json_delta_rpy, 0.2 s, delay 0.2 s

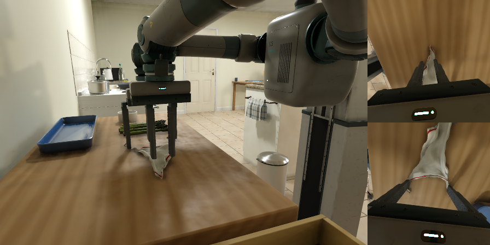R 575 85 13, 0 0 -100, 97 25 0, 127. L 540 253 42, 0 0 -100, 98 20 0, 33. Base. Camera 539 742 235, -10 -96 -24, -99 11 -2

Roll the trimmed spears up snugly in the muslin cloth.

{"left": {"position": {"x": 0.1, "y": -6.5, "z": -6.6}, "rotation": {"roll": 0.0, "pitch": 0.1, "yaw": 0.7}, "grip": 0.23}}
